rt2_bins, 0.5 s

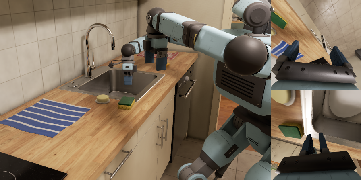R 475 -441 991, 8 23 -97, -45 -86 -24, 20. L 508 -55 1204, 0 0 -100, 0 100 0, 94. Camera 956 846 1485, -35 -86 -37, -93 37 1

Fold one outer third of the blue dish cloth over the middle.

0 214 174 130 113 134 109 200 128 128 128 128 128 128 0
